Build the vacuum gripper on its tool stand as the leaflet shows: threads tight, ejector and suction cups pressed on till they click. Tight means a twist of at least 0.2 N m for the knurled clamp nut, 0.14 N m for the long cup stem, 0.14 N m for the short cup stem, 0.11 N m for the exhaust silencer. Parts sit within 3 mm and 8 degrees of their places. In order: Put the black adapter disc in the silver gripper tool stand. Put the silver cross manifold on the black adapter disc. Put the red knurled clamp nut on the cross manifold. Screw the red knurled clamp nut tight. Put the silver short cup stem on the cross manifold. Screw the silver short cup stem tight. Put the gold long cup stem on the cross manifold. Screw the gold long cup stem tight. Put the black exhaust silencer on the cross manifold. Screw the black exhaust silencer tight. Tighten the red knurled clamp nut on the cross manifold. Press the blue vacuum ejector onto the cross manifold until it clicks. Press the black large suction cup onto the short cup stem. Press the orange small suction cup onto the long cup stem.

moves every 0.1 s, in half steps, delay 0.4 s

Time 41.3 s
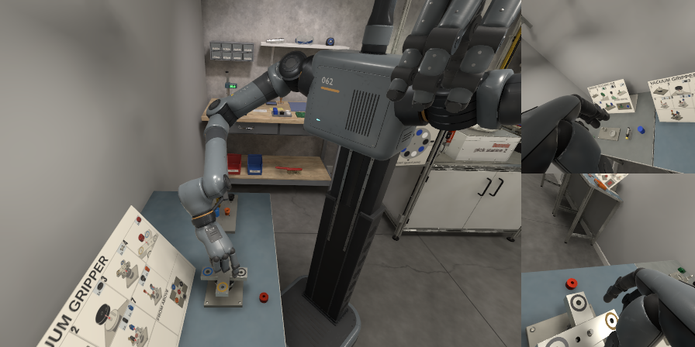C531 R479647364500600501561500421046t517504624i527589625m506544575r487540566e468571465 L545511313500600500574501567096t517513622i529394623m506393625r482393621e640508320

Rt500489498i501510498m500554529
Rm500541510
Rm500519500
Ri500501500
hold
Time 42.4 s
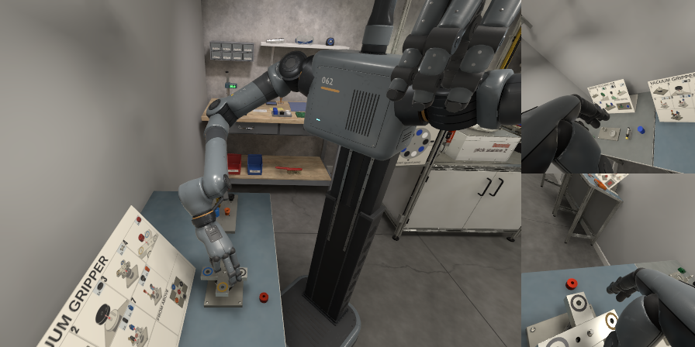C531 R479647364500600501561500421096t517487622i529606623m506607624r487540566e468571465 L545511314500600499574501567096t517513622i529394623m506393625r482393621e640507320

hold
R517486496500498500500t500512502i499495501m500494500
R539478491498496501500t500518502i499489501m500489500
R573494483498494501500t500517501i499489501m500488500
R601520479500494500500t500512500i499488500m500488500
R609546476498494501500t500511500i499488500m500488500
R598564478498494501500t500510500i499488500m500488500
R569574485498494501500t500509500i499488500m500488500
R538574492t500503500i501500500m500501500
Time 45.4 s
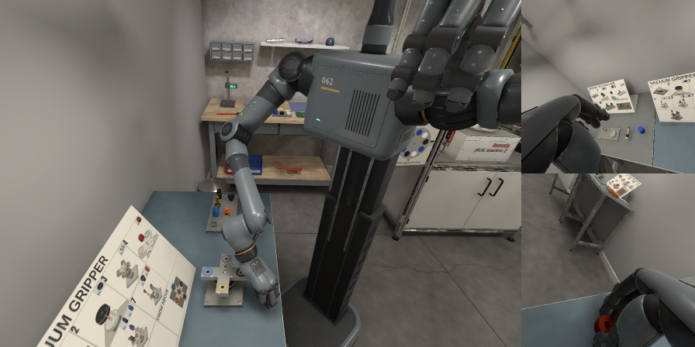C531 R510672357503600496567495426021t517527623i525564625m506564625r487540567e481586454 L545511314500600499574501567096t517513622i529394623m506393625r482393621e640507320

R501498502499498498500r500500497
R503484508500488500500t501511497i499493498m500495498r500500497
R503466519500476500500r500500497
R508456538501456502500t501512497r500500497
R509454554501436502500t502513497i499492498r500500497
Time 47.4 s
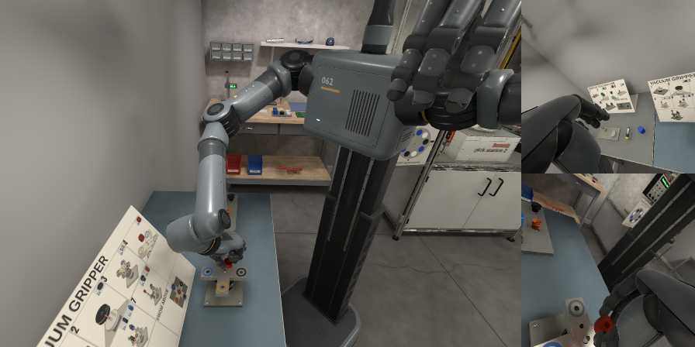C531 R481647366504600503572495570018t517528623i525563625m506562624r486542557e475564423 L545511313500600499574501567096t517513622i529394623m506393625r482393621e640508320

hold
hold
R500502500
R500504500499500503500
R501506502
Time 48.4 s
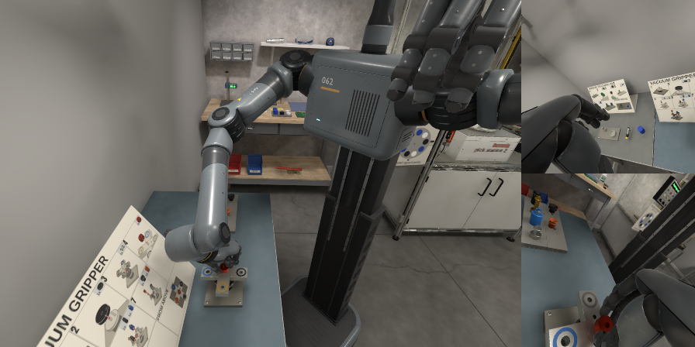C531 R480651366502600504568496573018t517528623i525563625m506562624r486542557e478565420 L545511313500600499574501567096t517513622i529394623m506393625r482393621e640507320

hold
R500500500
hold
hold
hold
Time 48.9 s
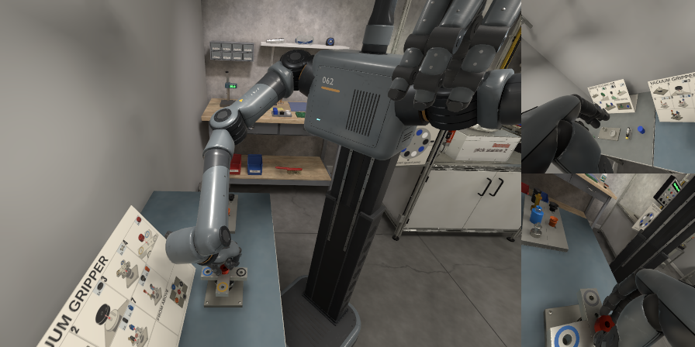C531 R480652366502600504568496573018t517528623i525563625m506562624r486542557e479566419 L545511314500600499574501567096t517513622i529394623m506393625r482393621e640507320

hold
hold
R500502500500532500500
R500502500499566498500
R501502502499592498500
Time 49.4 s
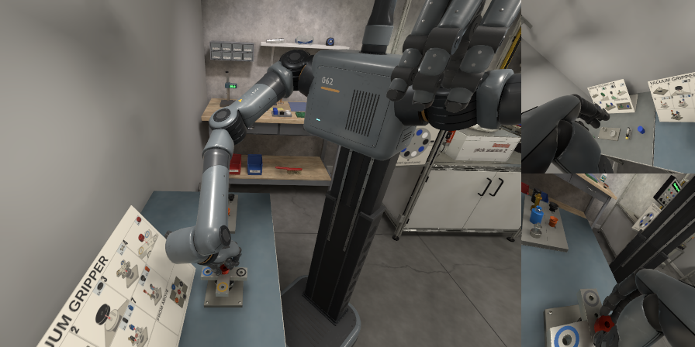C531 R480652366502600504568496573018t517528623i525563625m506562624r486542557e479566419 L545511314500600499574501567096t517513622i529394623m506393625r482393621e640507320

R501502502499610498500e457512598
R500502500499618498500
R500502500499620498500
R500502500498618501500e479504624
R500502500498614501500
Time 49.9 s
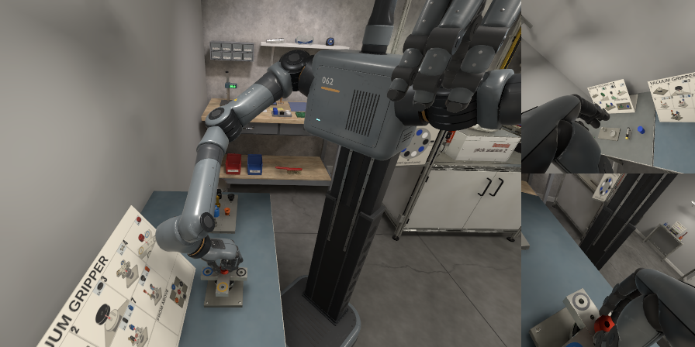C531 R480652366504600502595496530018t517528623i525563625m506562624r486542557e475568428 L545511314500600500574501567096t517513622i529394623m506393625r482393621e640507320

R500502500497602499500
R499502498497586499500
R499502498497578499500
R502502499497576499500
R503502498497576499500
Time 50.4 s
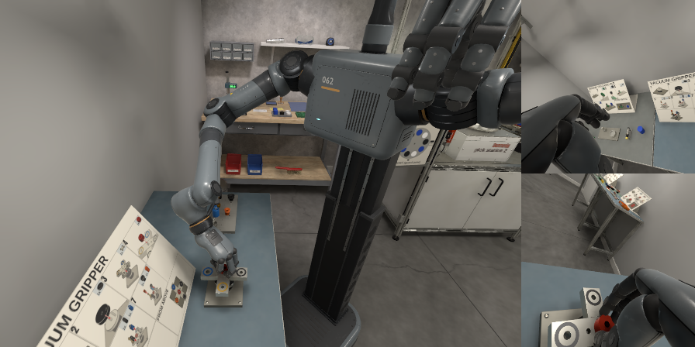C531 R480652366502600498572497431018t517528623i525563625m506562624r486542557e467569459 L545511314500600499574501567096t517513622i529394623m506393625r482393621e641507320

R502502496497576499500
R502502496498588501500
R501502497499604503500
R499502496499614503500
R498502497499618503500
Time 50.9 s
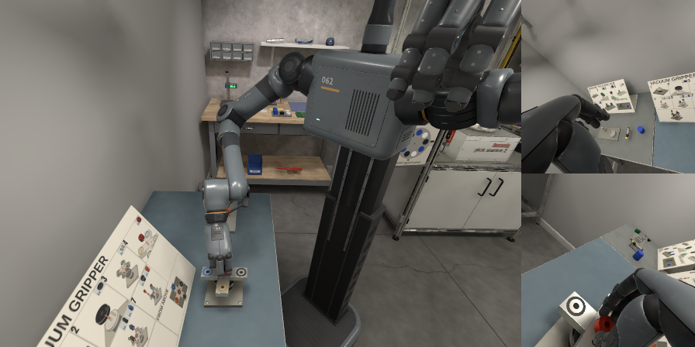C531 R480652366501600496508496400018t517528623i525562625m506562624r486542557e475577476 L545511314500600500574501567096t517513622i529394623m506393625r482393621e641507320

R499502498501620502500e622548420
R499502498501620502500t503515496m500496499r500501500e556522408
R499500498501608502500e497502411
R499498498501590502500e473492419
R500496500501562502500
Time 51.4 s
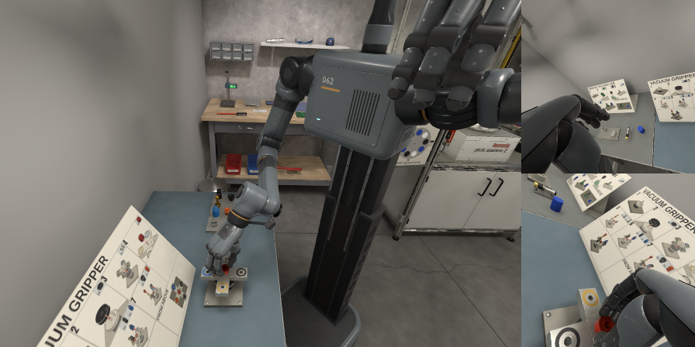C531 R480653366497600497422496438018t516528623i525562625m506562624r486542557e512602474 L545511314500600499574501567096t517513622i529394623m506393625r482393621e640507320

R501496502501528502500e497496471
Rt502511497i500495498
Rt502509498m500495498
Rt502510498
Rt501505499i500497499m500497499
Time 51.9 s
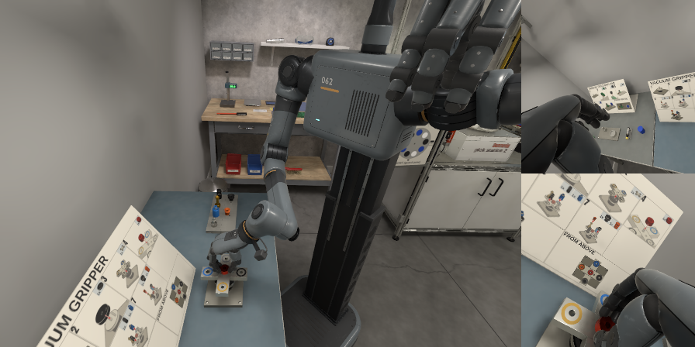C531 R480653366495600500401495512017t517529623i525562625m506563625r486543556e517604453 L545512313500600499574500567096t517513622i529394623m506393625r482393621e640507320

R498498501t499500500i500500501m500501500
Rt499499500i500501500
R498496501t499501500i500499500
R498498501501482497500t500501500i500500499e481498518
R497500499502450492500t500499499i500502500m500502500
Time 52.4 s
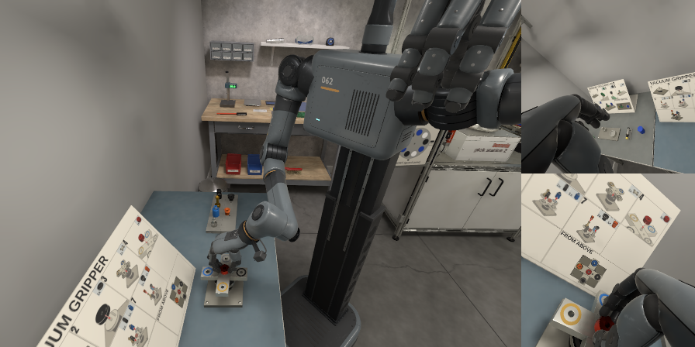C531 R480653366495600500401495513018t518528623i525562624m506564625r486543556e516603453 L545511313500600499574501567096t517513622i529394623m506393625r482393621e641507320

R498500501502418492500t500494500i501509500m500507500r500499502e436486573
R499500503501396494500t499493500r500499505
R499500503501384497500i501506500r500499505
R501500502499382498500t500499500i500501500m500501500r500499505e403438571
R503498501499380498500t500502500r500499505
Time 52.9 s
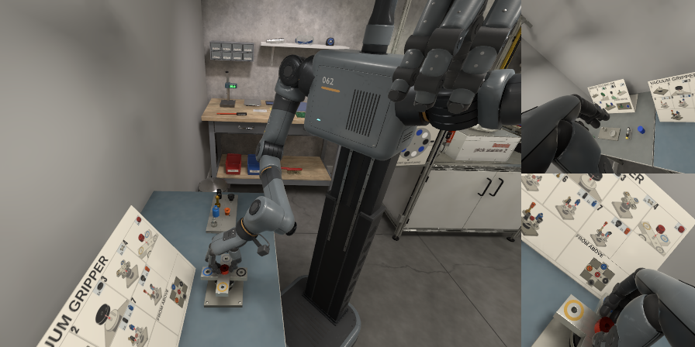C531 R479652366498600500401498488023t517526623i525564625m506566625r486543557e512603457 L545512313500600500574501567096t517513622i529394623m506393625r482393621e641507320

R503498501499380498500r500499504
R502498499499392498500r500499503
R498498501499410498500e403394469
R498498501499420498500
R497498502501426497500
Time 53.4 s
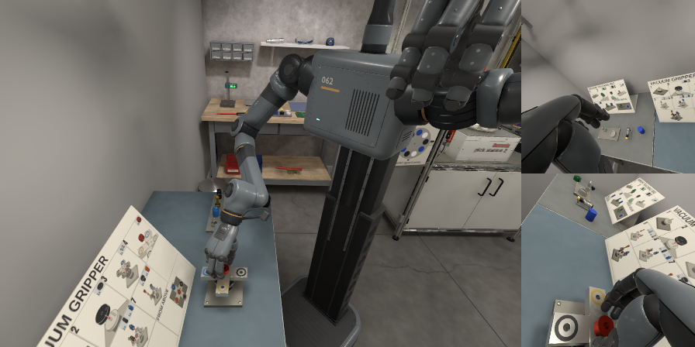C531 R480652366499600501463500407033t517521624i526571625m506571625r487541564e488590476 L545511314500600499574501567096t517513622i529394623m506393625r482393621e640507320

R495498503501434497500e451414429
R494498502502438499500
R500498500502434499500
R502498499501420497500e509520448
R503498501501404497500i500499500m500499500
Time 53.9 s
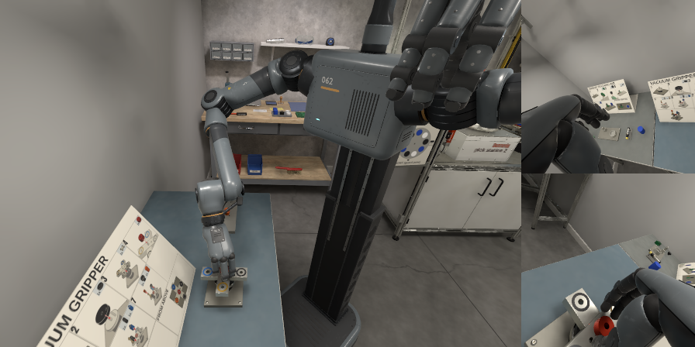C531 R480652366498600500541500409032t517522624i526571625m506571625r487540566e464563466 L545511314500600499574501567096t517513622i529394623m506393625r482393621e641507320

R503498501501390497500t500505500i500495500m500495500
R501498497502384499500m500495500
R502500496502382499500t500505500i499495500m500494500e537504389
R501498497503380501500t500504500i499495500m500494500
R500498500501390502500t500504500i499494500m500494500
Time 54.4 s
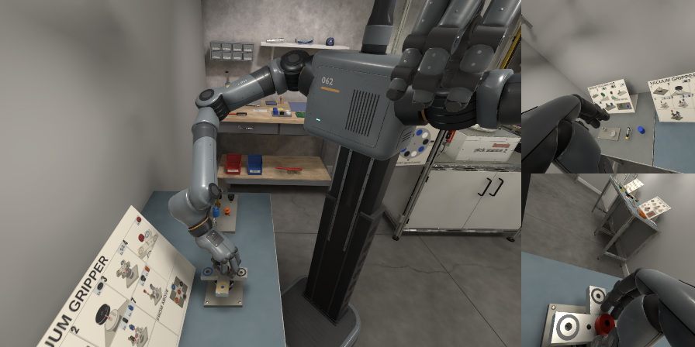C531 R479652366499600499592501460032t517522624i526570625m506571625r487540566e463560451 L545511314500600499574501567096t517513622i529394623m506393625r482393621e640507320

R500500500501408502500t500504500i500499500m500500499
R498500501503458501500t500504499i500497499m500498499
R498500501503524501500t501509497i500495498m500495498r500500498e494496506
R501502502500576500500t501514496i499492497m500492497r500500497
R501502502500604500500
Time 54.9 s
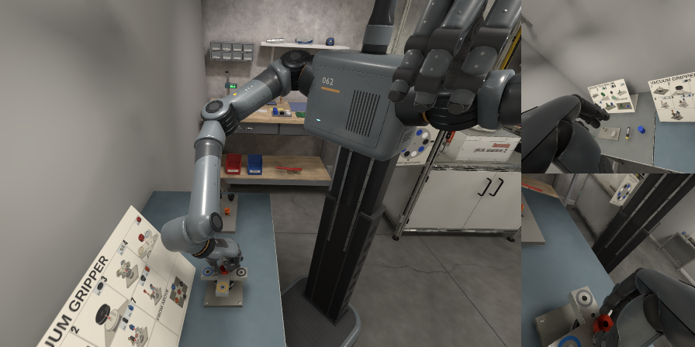C531 R480652366500600499581501559019t517528624i525564625m506563625r487540566e472562426 L545512313500600500574501567096t517513622i529394623m506393625r482393621e640508320

R501500502500616500500t502514496i499492498m500493497r500500497e459498597
R500500500497620499500r500500497
R500500500497616499500e468488605
R500500500499610498500r500500497
R499502498499598498500
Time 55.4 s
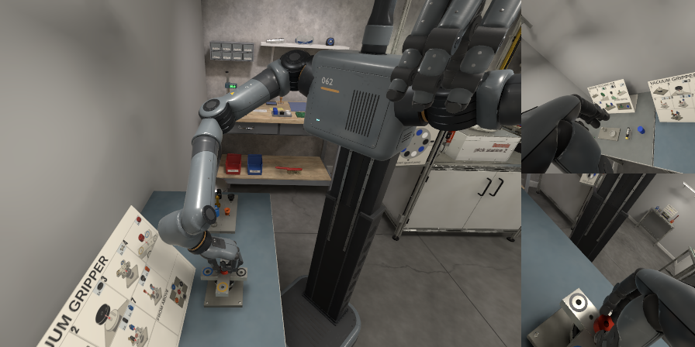C531 R480652366499600500599501516017t516529623i525563624m506563624r487540564e470562431 L545511313500600500574501567096t517513622i529394623m506393625r482393621e640508320

R499500498497584499500
R502500499497572499500r500501498e501504552
R502500499499566498500e518538560
R503500498499568498500
R502500496497572499500m500494498r500501499
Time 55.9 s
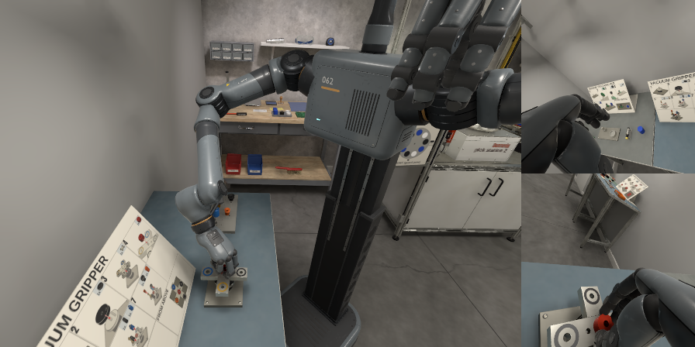C531 R479652366499600500568501427017t517530623i525564625m506562624r487540559e462559455 L545511314500600499574501567096t517513622i529394623m506393625r482393621e641507320

R502500496498574501500
R502500496498584501500
R502500496499602503500
R499500496499614503500
R498500497498620501500e616588464
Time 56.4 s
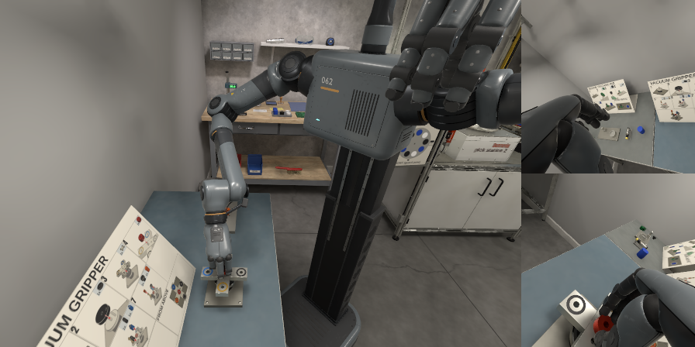C531 R480652366500600500510500401017t516529623i525563625m506562624r487542557e468569471 L545511314500600499574501567096t517513622i529394623m506393625r482393621e640508320

R498500497499622503500
R498500497501620502500e594552414
R498498497501610502500t502508498i500497499m500497499
R499500498501594502500t501500500i500501500m500501500e540510416
R499500498501566502500t500499500
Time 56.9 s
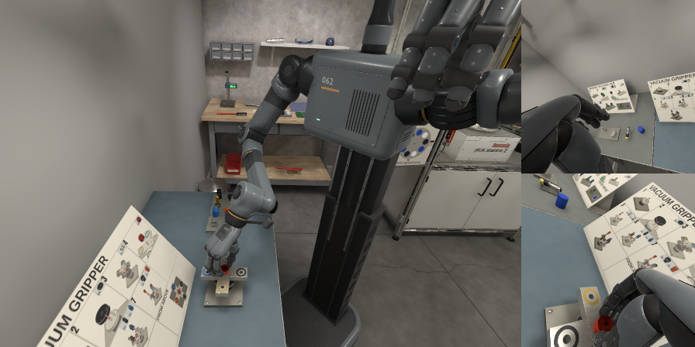C531 R479653366500600500423500436017t516528623i525562625m506562624r487542557e495595474 L545511314500600499574501567096t517513622i529394623m506393625r482393621e640508320

R499498498501530502500t500499500i500502500m500502500
Rt500499500i500502500m500502500e498500489
Rt501498500i500503500m500503500
R500500500502500499500t501495500i501507500m500507500r500499504
Rt502495500r500498506
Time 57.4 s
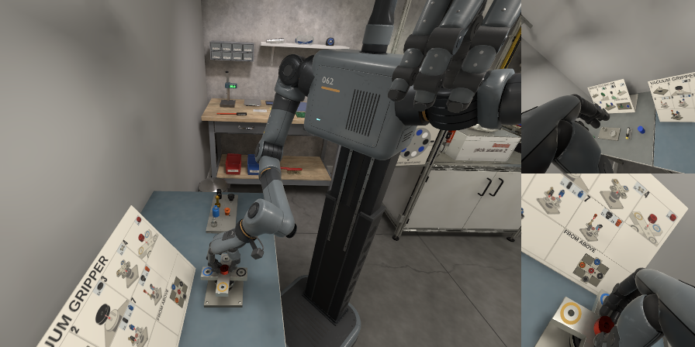C531 R479653366499600500401499512021t515526623i525563625m506563625r487542557e512602454 L545511313500600499574501567096t517513622i529394623m506393625r482393621e640507320

Rt501498500r500498506
Rr500499505
R501500502500482500500t500501500r500500504
R501498502500452500500t500501500
R501498502499422498500e446484571
